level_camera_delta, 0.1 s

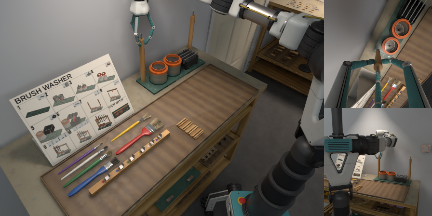R -88 603 1019, 0 100 0, 69 0 -73, 21, tips 0 -16 199, 15 9 199, -15 9 199. Base. Camera 851, 1 72 70, 100 -2 0

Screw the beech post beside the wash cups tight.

R500500501500548500485t500509497i490494496m510494497 B500500500
